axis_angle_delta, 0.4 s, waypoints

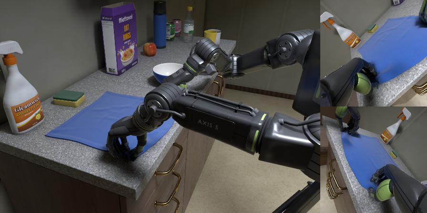R 388 -367 15, 5 -2 -100, 98 -21 5, 16, tips 16 34 123, 21 64 125, 4 67 125, -12 61 122, -28 64 109. L 585 -185 15, 3 -3 -100, -57 82 -4, 17, tips 15 -33 123, 21 -64 125, 4 -66 125, -12 -61 122, -28 -63 109. Camera 709 340 453, -32 -81 -49, -93 36 0

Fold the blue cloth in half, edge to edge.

right position: -0.1 0.1 -0.3; rotation: 0.19 0.98 0.08 0.5; gripper: 3.2; thumb: 0.0 -1.2 0.2; index: 0.0 0.6 0.1; middle: 0.0 0.3 0.0; ring: 0.0 0.8 0.0; little: 0.0 0.8 0.0
left position: -0.1 0.1 -0.5; rotation: 0.80 0.58 0.18 0.5; gripper: 3.2; thumb: -0.1 1.1 0.2; index: 0.0 -0.6 0.1; middle: 0.0 -0.3 0.0; ring: 0.0 -0.8 0.0; little: 0.0 -0.8 0.0
